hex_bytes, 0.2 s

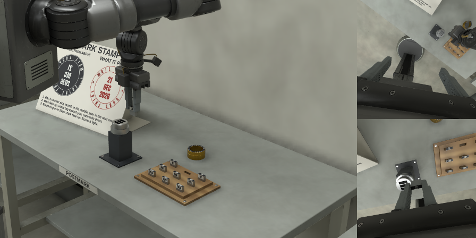R -130 701 1701, 0 100 0, 70 0 -72, 24. L -353 380 1694, 0 100 0, 92 0 -38, 110. Camera 890, 1 40 92, 100 -1 0

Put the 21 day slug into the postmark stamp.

7C56F1852800800800CE4800800800800800800000
